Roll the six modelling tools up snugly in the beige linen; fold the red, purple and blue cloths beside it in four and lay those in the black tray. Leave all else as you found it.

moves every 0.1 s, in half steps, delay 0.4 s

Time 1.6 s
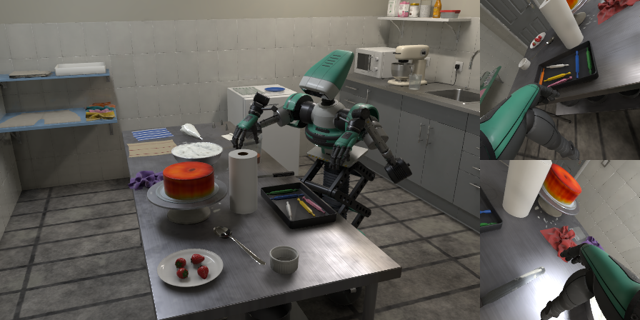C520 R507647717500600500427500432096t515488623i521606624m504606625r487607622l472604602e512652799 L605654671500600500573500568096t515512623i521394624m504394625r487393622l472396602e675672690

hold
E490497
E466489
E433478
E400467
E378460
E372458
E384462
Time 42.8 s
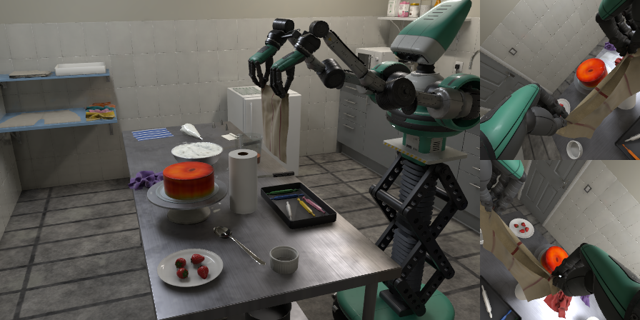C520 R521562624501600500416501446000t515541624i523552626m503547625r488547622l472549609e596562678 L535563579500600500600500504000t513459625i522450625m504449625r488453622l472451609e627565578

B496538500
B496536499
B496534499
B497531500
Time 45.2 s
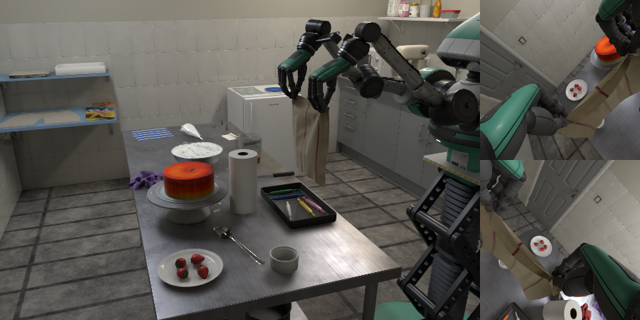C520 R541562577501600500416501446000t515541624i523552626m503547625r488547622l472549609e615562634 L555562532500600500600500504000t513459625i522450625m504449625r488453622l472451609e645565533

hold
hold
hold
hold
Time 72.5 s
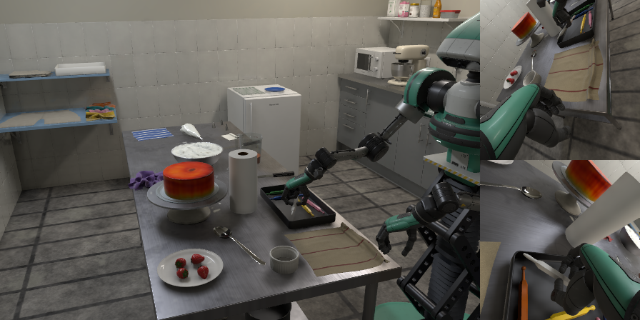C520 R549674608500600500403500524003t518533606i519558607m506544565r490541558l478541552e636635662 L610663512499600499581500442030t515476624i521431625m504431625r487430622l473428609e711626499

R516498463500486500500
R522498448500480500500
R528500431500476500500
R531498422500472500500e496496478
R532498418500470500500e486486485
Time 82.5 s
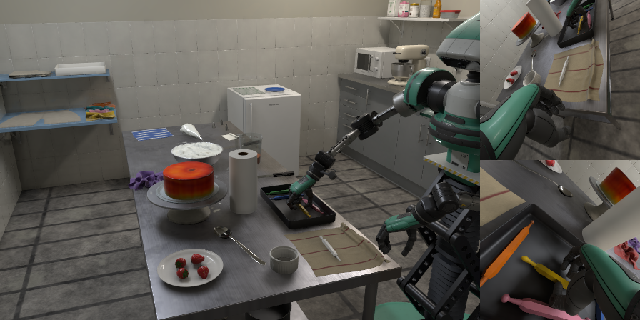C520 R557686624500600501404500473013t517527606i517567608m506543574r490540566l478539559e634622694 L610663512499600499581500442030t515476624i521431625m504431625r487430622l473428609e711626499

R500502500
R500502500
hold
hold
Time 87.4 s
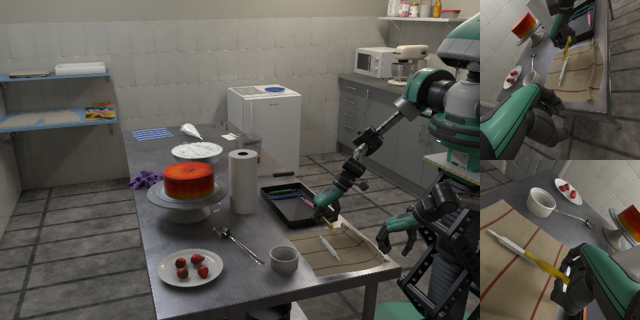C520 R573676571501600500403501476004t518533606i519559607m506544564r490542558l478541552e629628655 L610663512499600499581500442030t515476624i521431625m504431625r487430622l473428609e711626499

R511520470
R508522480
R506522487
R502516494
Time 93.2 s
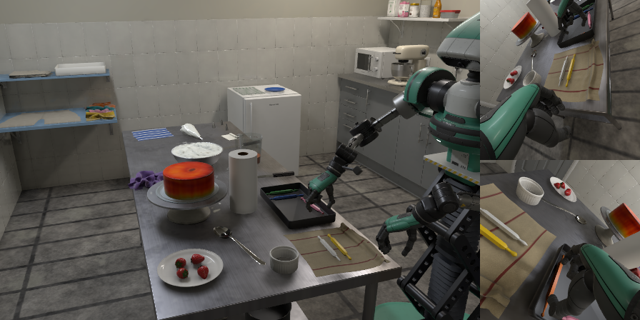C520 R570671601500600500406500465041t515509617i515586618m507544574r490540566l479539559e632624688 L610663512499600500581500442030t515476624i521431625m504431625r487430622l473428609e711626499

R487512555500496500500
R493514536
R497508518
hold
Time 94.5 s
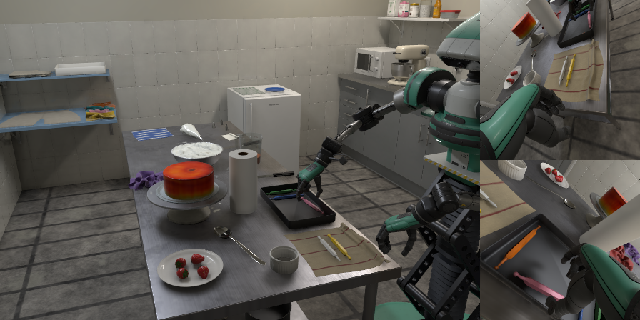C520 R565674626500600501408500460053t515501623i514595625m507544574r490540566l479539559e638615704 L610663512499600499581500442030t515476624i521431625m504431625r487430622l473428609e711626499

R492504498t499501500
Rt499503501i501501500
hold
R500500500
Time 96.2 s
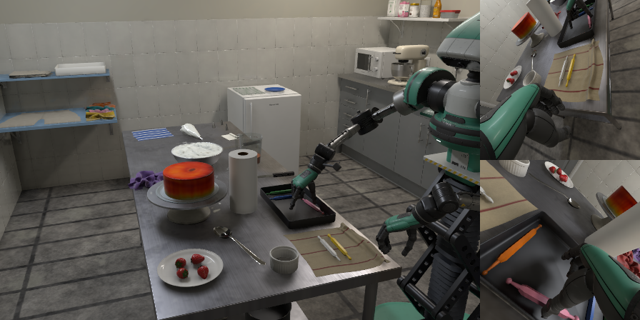C520 R560681625500600500410500456066t515492624i515602625m507544574r490540566l479539559e636618700 L610663512499600499581500442030t515476624i521431625m504431625r487430622l473428609e711626499

hold
R497500497t500504500i500494500
R494502494502502501500t500510500i500488500
R494504494t500511499i500487495
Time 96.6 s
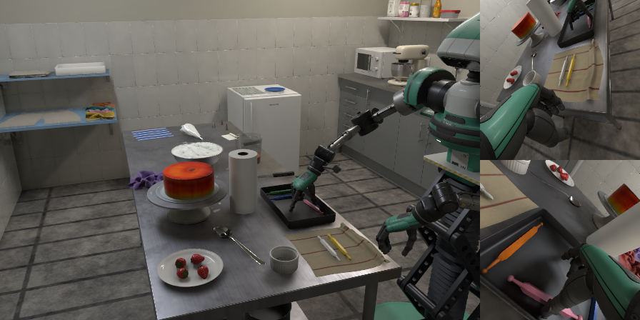C520 R560682625500600500410500456066t515491624i515602625m507544574r490540566l479539559e636619699 L610663512499600499581500442030t515476624i521431625m504431625r487430622l473428609e711626499

R495506496t500510496
R496508499i500495494
R496508499t500507495i499499499
Rt500505502i500496500m500500499r500501499l500500499
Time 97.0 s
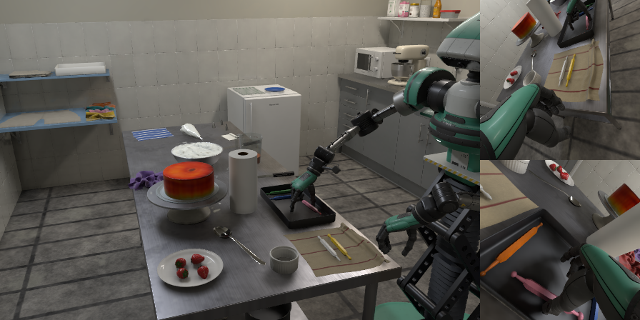C520 R559683624500600501410500457052t515500624i515590624m507544574r490540566l479539559e635619698 L610663512499600499581500442030t515476624i521431625m504431625r487430622l473428609e711626499

Rt500507500i500493498m500500497r500500497l500500497
R499504502
Rm500500497r500500497l501500497
Rt500499497i500506500m500500503r500500502l500500502
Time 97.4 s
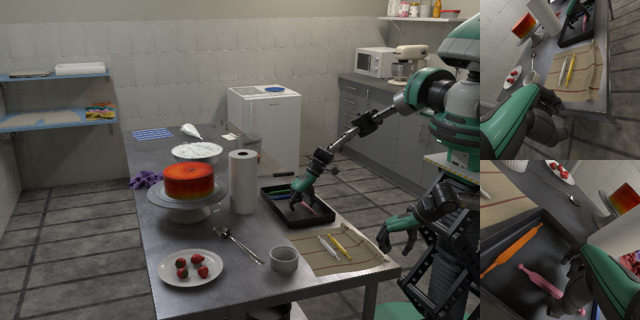C520 R558683623500600501410501457043t515507620i515585620m507544574r490540566l479539559e635620697 L610663512499600499581500442030t515476624i521431625m504431625r487430622l473428609e711626499

Rt498500496r500500502l500500502
Rt500500495i500501495r500500503l500500503
R502504501499498502500t500504492i500496492
R504506501t501504492
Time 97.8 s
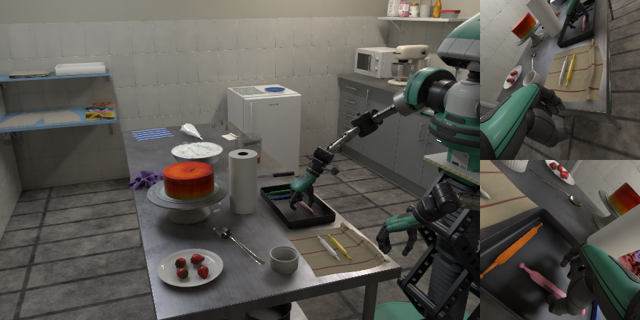C520 R558684624500600501410501457039t515509619i515582618m507544572r490540564l479539557e635620697 L610663512499600499581500442030t515476624i521431625m504431625r487430622l473428609e711626499

R505508504t501505493i500497495
R505508504497500501500t501502499i500499500
R505508504t501504500i501496498m500500498r500501499l500500499
R503508503t500501499i500501500m499500500r500501500l500500501
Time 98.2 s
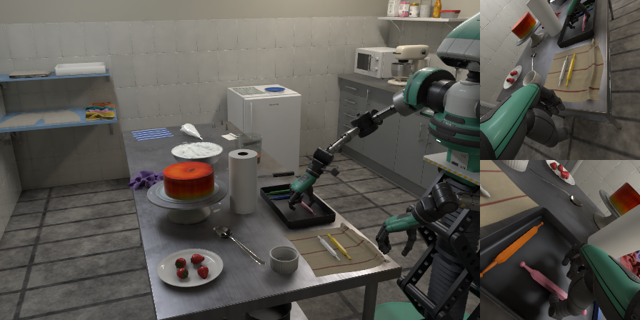C520 R558685624500600501410500456034t515512611i515580610m507544574r490540566l479539559e635620697 L610663512499600499581500442030t515476624i521431625m504431625r487430622l473428609e711626499

R501504503t500503498i500498499m500500499l501500500
Rt501501498i500501499m500500501r500500501l500500501
hold
Rt500500499
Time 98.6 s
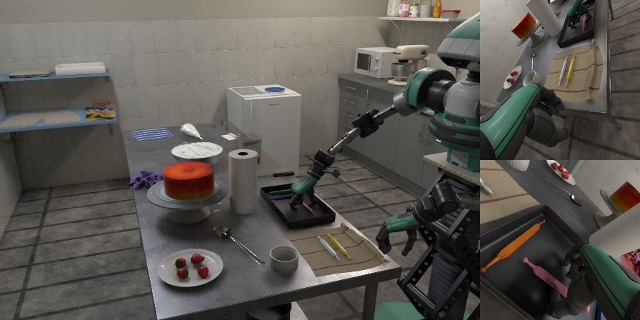C520 R559686624499600500410499456030t516516609i516577608m506544573r490541565l478539559e636620698 L610663512499600499581500442030t515476624i521431625m504431625r487430622l473428609e711626499

R500498500500502500500
R501500503501512498500
R503500503501520498500
R503500503
R502500501500506500500
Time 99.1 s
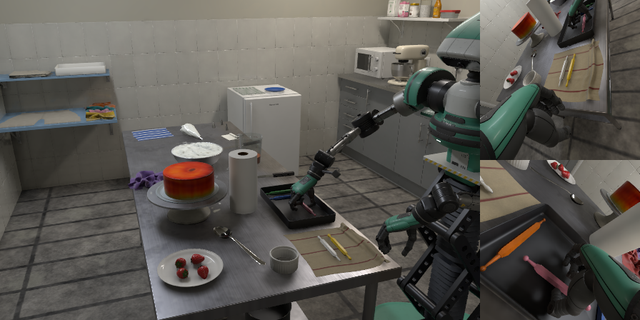C520 R559687625499600500410499457029t516517607i516578607m506544574r490541566l478539560e636621698 L610663512499600499581500442030t515476624i521431625m504431625r487430622l473428609e711626499

hold
Rt500499500
hold
hold
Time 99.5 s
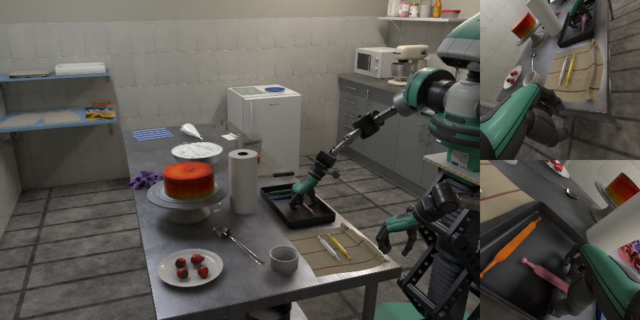C520 R560687625500600500406500466029t516517607i516578607m506544574r490541566l478539560e637622698 L610663512499600499581500442030t515476624i521431625m504431625r487430622l473428609e711626499

R500502500
hold
R500504500
hold
hold
R502502501
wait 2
R500502500t501500500
Rt501505500i501495501
hold
Ri500495500
Rt500503500i500495500
Ri500495500
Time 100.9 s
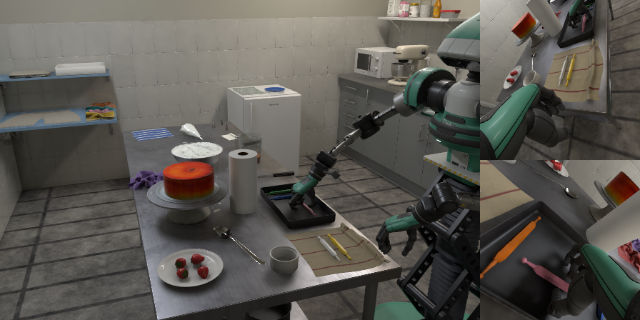C520 R560687625500600500406500466029t516517607i516578607m506544574r490541566l478539560e637622697 L610663512499600499581500442030t515476624i521431625m504431625r487430622l473428609e711626499

Ri500495501
Rt500501500i500495501
Rt501503500i501495501
Rt501504500i501495500
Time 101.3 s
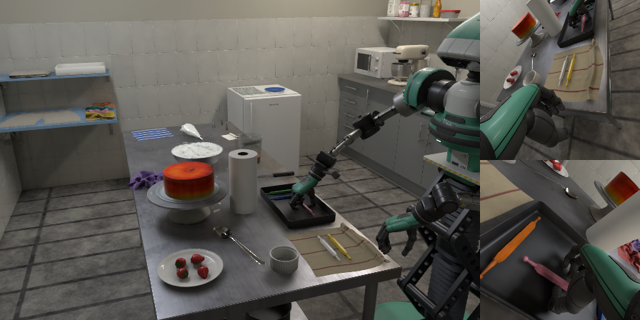C520 R560687625500600500406500466020t516522607i517571607m506544574r490541566l478539560e637622697 L610663512499600499581500442030t515476624i521431625m504431625r487430622l473428609e711626499

Rt501504500i501495500
Rt500504500i500495500
Rt500504500i500495500
Rt500504500i500495501
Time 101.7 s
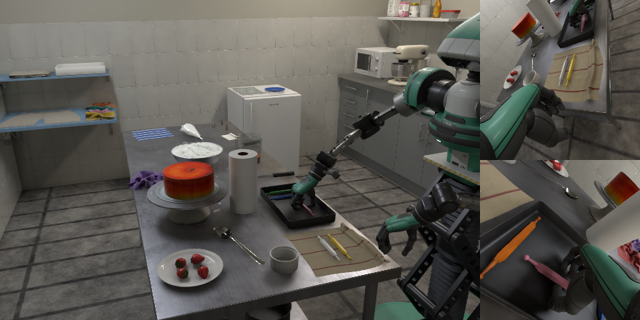C520 R560687625500600500406500466015t517524607i518565608m506544574r490541566l478539560e637622697 L610663512499600499581500442030t515476624i521431625m504431625r487430622l473428609e711626499

Rt500504500i500495501
Rt500500499i500499499
Rt501502498i501498498m500500498r500500498l501500498
Rt501503498m500500497r500500497
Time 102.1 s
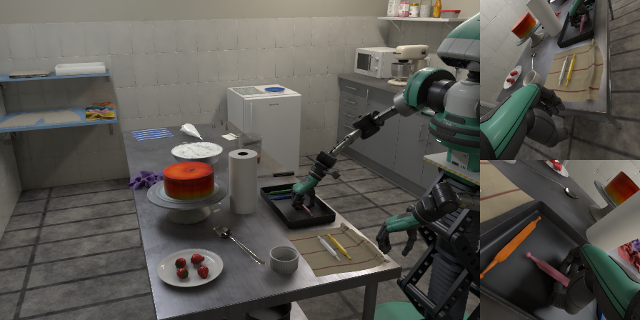C520 R560687625500600500406500466007t517529607i518559608m506544574r490541566l478539560e637622697 L610663512499600499581500442030t515476624i521431625m504431625r487430622l473428609e711626499

Rt501504499i501496499m500500497l501500497
Rt500503499m500500497r500500497
R500502500m500500497r500500497l500500497
Rm500500497r500500497
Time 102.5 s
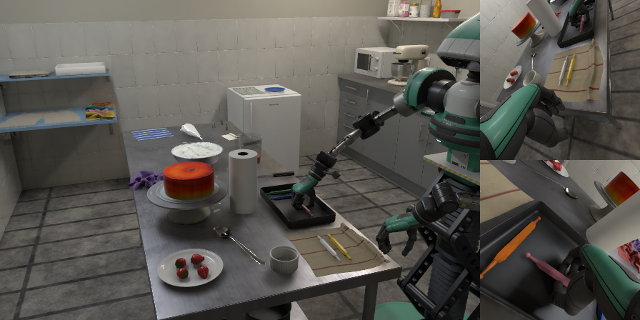C520 R560687625500600500406500466005t518531606i519558607m506544573r490541565l479539558e637622697 L610663512499600499581500442030t515476624i521431625m504431625r487430622l473428609e711626499

R500502500m500500497r500500497l500500498
Rm500500497l500501498
hold
Rm500501498r500501498l500501498
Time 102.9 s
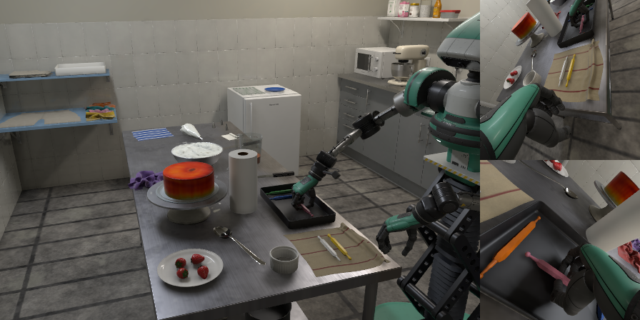C520 R560687625500600500406500466004t518532607i519558608m506544569r490540561l479539556e637622697 L610663512499600499581500442030t515476624i521431625m504431625r487430622l473428609e711626499

hold
hold
R500500500m500500499r499501499l500501500
R500498500
R500494500
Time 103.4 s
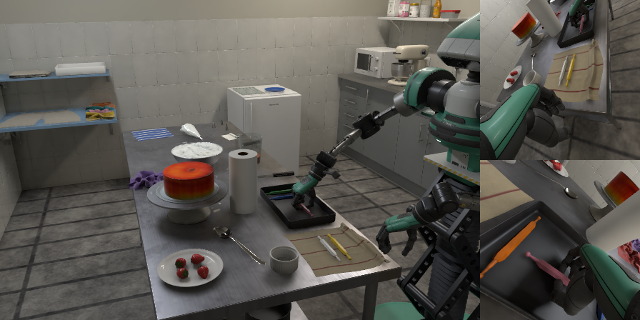C520 R560687625500600500406500466005t518532607i519558608m506545565r490541558l478541552e637622697 L610663512499600499581500442030t515476624i521431625m504431625r487430622l473428609e711626499

R500488500
R500480500
R501476498
R499470496
R499468496
R502468486
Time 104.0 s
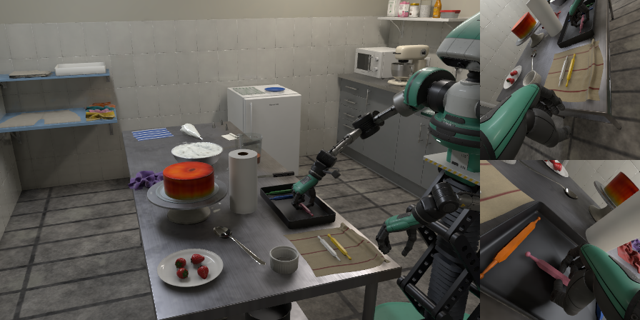C520 R560685625500600500406500466005t518532607i519558608m506545564r490542557l478541552e637621698 L610663512499600499581500442030t515476624i521431625m504431625r487430622l473428609e711626499

R505472472
R509478450
R511486437500502500500
R513492424502504501500
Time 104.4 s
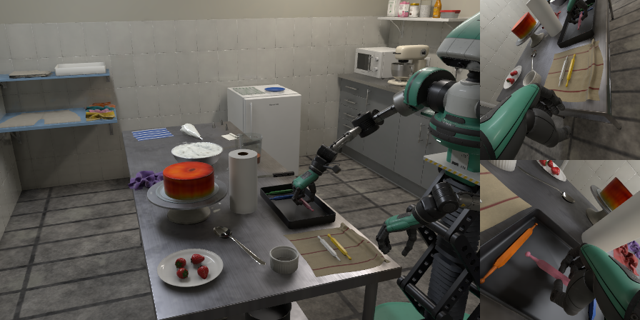C520 R560679624500600500406500466005t518532607i519558608m506545564r490542557l478541552e636620698 L610663512499600499581500442030t515476624i521431625m504431625r487430622l473428609e711626499

R512496420
R514498416500504500500
R512498416e481514433
R514498414500504500500e482510431
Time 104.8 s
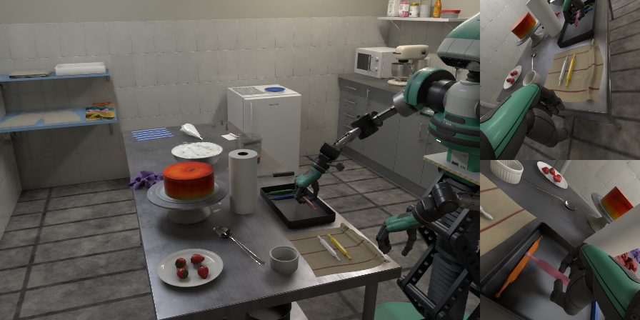C520 R562676614500600500406500467004t518532607i519558608m506545564r490542557l478541552e633623690 L610663512499600499581500442030t515476624i521431625m504431625r487430622l473428609e711626499

R516498415i500495497
R516498415500504500500
R514496416
R514500416500502500500
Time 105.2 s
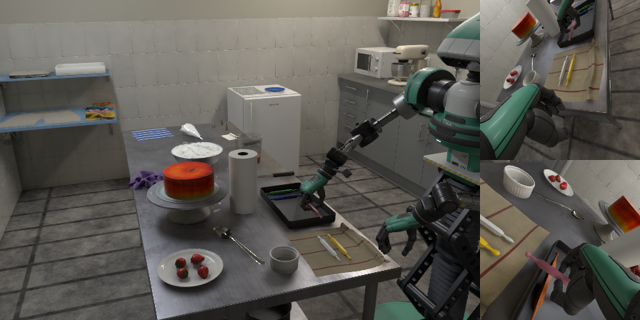C520 R564675596500600500405500469004t518532607i519558608m506545564r490542557l478541552e630627676 L610663512500600499581500442030t515476624i521431625m504431625r487430622l473428609e711626499

R515504419500502500500
R519508424
R521508431499502502500
R521510439
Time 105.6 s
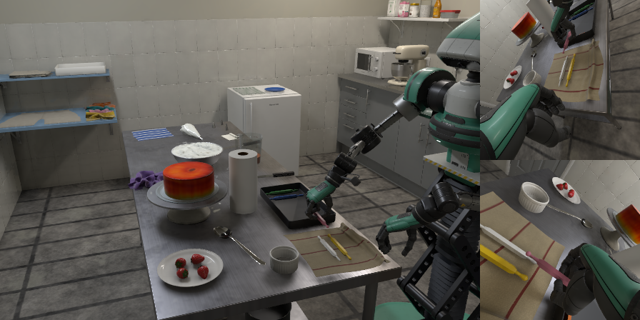C520 R567675578500600500404501471004t518532607i518558608m506545564r490542557l478541552e628628660 L610663512499600499581500442030t515476624i521431625m504431625r487430622l473428609e711626499

R519512445e505490451
R516516457
R510518469
R508522481
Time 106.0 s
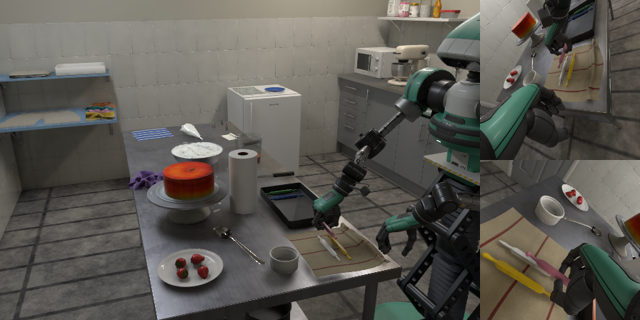C520 R571677563500600501404501473004t518532607i518558608m506545564r490542557l478541552e630628647 L610663512499600499581500442030t515476624i521431625m504431625r487430622l473428609e711626499

R505520489
R503516497500500500500
R501510498
hold
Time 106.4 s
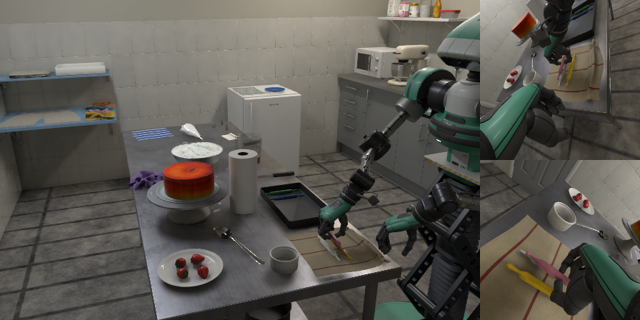C520 R574680554500600500404500473004t518532607i518558608m506545564r490542557l478541552e631626640 L610663512499600499581500442030t515476624i521431625m504431625r487430622l473428609e711626499

hold
hold
R499502502500498500500
hold
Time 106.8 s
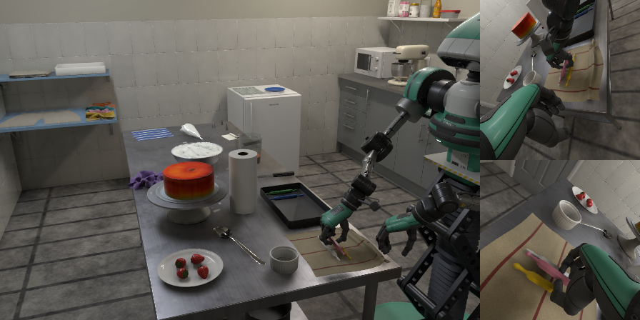C520 R574683553500600500404500473004t518532607i518558608m506545564r490542557l478541552e632627639 L610663512499600499581500442030t515476624i521431625m504431625r487430622l473428609e711626499

R497502501
hold
Rt499501499i501495498
hold
Ri501496498
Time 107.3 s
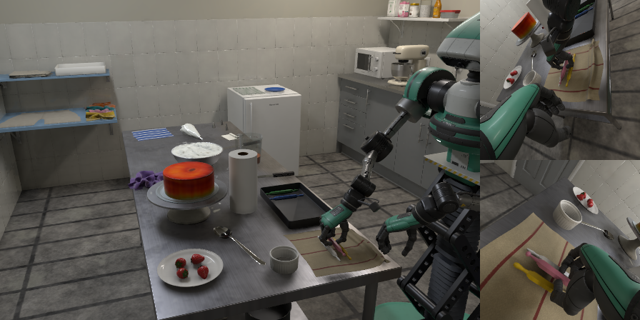C520 R574684553500600500404500472004t518532607i518558608m506545564r490542557l478541552e631627639 L610663512499600499581500442030t515476624i521431625m504431625r487430622l473428609e711626499

Rt500501499i500499499
Rt501500499i500501500
Rt501499499i500502500
Rt501498500i500502500
